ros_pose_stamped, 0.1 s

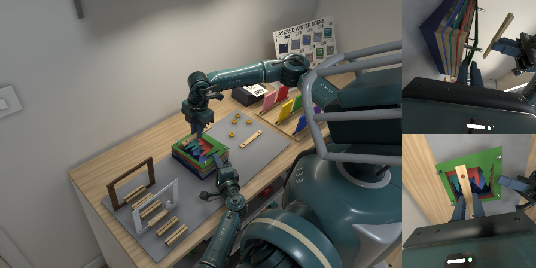R 537 -67 950, 1 0 -100, -100 4 -1, 17. L 446 -69 885, 85 -52 -3, 4 0 100, 8. Base. Camera 9 515 1694, 48 -55 -69, -73 -68 3
right_pose: {position: {x: 0.5373, y: -0.0666, z: 0.9503}, orientation: {x: -0.692, y: 0.722, z: 0.000, w: 0.004}}
right_gripper: {position: 0.0168}
left_pose: {position: {x: 0.4459, y: -0.0690, z: 0.8849}, orientation: {x: 0.623, y: 0.359, z: 0.336, w: 0.609}}
left_gripper: {position: 0.0075}
base: {forward: 0.0000, left: 0.0000, turn_left: 0.000}

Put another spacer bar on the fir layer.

right_gripper: {position: 0.0000}
left_pose: {position: {x: 0.4437, y: -0.0691, z: 0.8849}, orientation: {x: 0.623, y: 0.359, z: 0.336, w: 0.609}}
left_gripper: {position: 0.0088}
